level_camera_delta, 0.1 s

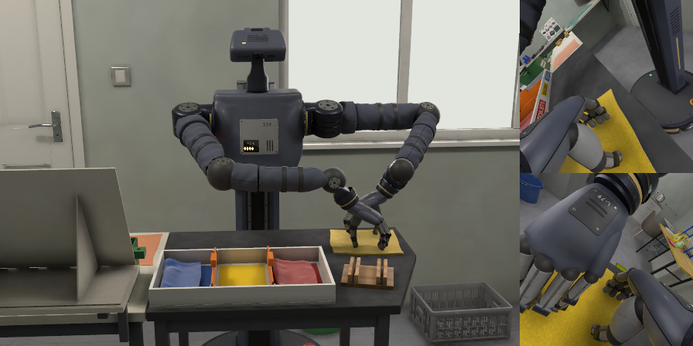R 307 644 1685, 1 100 0, 100 -1 -6, 55, tips 15 12 124, 22 82 125, 4 82 126, -13 82 122, -27 85 109. L 312 644 1797, 0 100 1, 100 0 -6, 55, tips 16 -12 124, 21 -82 125, 4 -82 125, -13 -83 121, -28 -85 110. Base. Camera 661, 0 25 97, 100 1 0

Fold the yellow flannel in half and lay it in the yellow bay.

R500503500t500500500i499501500m500499500r500500500l500499500 L500503500t499499500i500500500m500501500r500500500l500500500 B500500500
